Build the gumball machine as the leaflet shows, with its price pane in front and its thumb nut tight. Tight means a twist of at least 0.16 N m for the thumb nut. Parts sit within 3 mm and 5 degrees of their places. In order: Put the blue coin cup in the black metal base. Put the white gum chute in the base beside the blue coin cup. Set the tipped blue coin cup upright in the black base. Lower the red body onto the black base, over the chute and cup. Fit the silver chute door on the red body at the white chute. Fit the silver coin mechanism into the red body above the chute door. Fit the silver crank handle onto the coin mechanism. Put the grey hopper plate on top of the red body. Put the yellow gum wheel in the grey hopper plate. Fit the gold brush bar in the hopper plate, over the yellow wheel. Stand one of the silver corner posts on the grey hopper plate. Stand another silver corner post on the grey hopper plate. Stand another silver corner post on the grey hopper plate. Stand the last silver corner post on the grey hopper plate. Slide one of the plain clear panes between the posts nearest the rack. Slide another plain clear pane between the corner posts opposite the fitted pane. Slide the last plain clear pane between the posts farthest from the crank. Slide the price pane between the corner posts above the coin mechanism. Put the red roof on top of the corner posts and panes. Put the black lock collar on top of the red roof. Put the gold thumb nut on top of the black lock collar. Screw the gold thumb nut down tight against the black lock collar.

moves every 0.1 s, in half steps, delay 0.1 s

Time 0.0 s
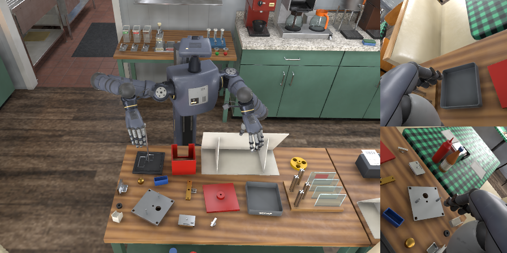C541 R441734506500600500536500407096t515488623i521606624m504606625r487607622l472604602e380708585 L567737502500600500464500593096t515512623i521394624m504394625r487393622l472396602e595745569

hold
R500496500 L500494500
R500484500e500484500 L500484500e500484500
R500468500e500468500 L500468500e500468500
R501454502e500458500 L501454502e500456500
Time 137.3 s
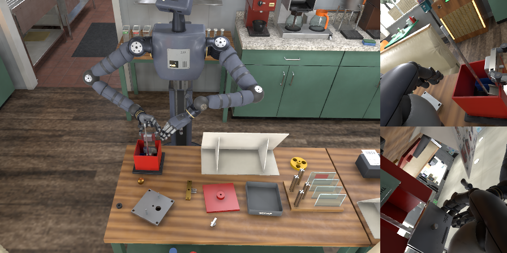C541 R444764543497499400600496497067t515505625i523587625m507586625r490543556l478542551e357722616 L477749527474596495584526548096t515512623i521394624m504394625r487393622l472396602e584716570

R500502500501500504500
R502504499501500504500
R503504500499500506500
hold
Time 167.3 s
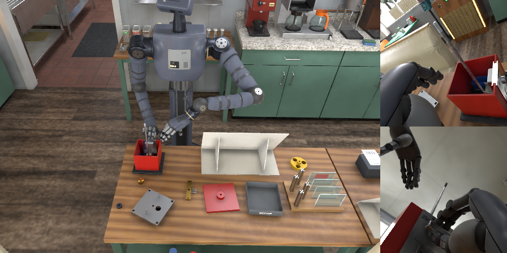C541 R445782549497499400504400501005t517538624i525559625m508557625r490543556l478541551e417758652 L476753529473596494584526548096t515512623i521394624m504394625r487393622l472396602e584718570

hold
R500500497
hold
R502500496
R501500494
hold
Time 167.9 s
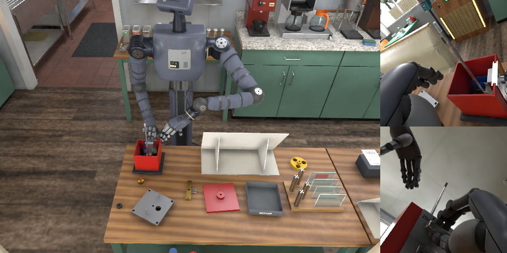C541 R445782549497499400504400501005t517538624i524559625m508557625r490543556l478541551e417759652 L476753529473596494584526548096t515512623i521394624m504394625r487393622l472396602e584718570

hold
R502502499
R501502502500500500500
R502502506
R502502509
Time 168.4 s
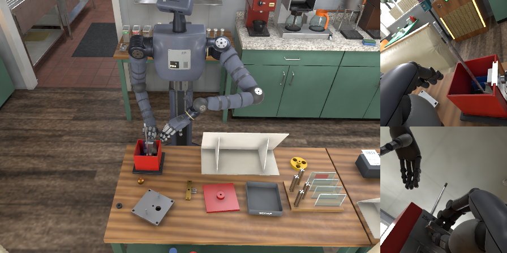C541 R445782549497498400504400501005t517538624i525559625m508557625r490543556l478541551e417759652 L476753529473596494584526548096t515512623i521394624m504394625r487393622l472396602e584718570

hold
hold
hold
R503502500
R503502497
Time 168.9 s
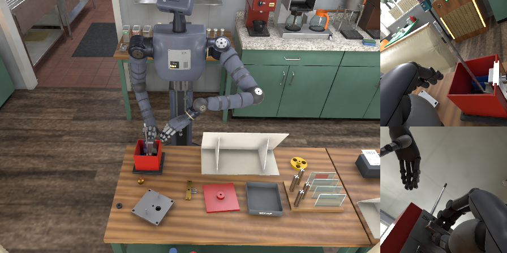C541 R445782549497498400503400501005t517538624i525559625m508557625r490543556l478541551e417758652 L476753529473596494584526548096t515512623i521394624m504394625r487393622l472396602e584718570

hold
Rt503525489i498488495m497486493
R502502499t501509497i499496499m499495498
Rt500499500i500501500m501501500
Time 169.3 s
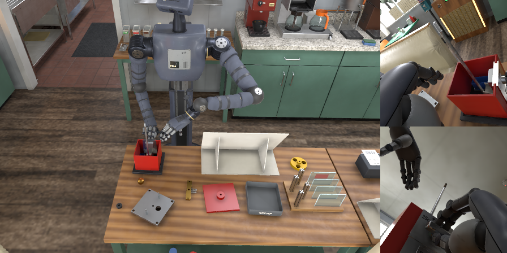C541 R445782549497498400503400501006t516538624i525559625m506557625r490543556l478541551e417759652 L476753529473596494584526548096t515512623i521394624m504394625r487393622l472396602e584718570

Rt500498500i500502500m502502500
Rt500497500i500503500m501503500
Rt500496500i500504500m500504500
Rt500490500i500509500m500509500r500499502l500500503
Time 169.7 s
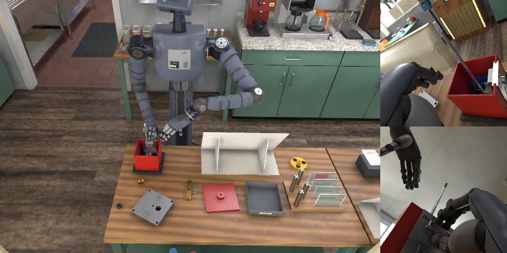C541 R445782549497499400504400501012t516535624i525562625m508561626r490543556l478541551e417759652 L476753529473596494584526548096t515512623i521394624m504394625r487393622l472396602e584718570

Rt499492500i499508500m499509499r500498506l500499503
Ri499503500m498506500r500499504l501498506
Ri499499500m499501500
Rr500500502l500500503
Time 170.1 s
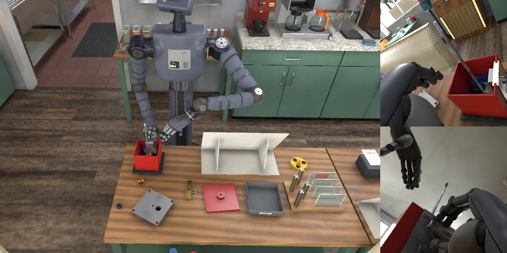C541 R445782549497499400504400501028t515527624i524569625m507569625r490541561l479540556e417759652 L476753529473596494584526548096t515512623i521394624m504394625r487393622l472396602e584718570

Rm500498500l500500502
Rr500500502l500500502
Rr500500502
Rr500500502
Rr500500502
R499500508
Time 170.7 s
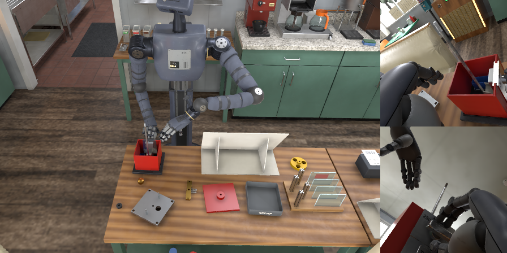C541 R445782549497499400504400501027t515526624i524568625m507567625r490541564l478540559e417759652 L476753529473596494584526548096t515512623i521394624m504394625r487393622l472396602e584718570

R498500517r500499501e489496509
R498500527r500499501e480494511
R501500533e476492512
R501500530
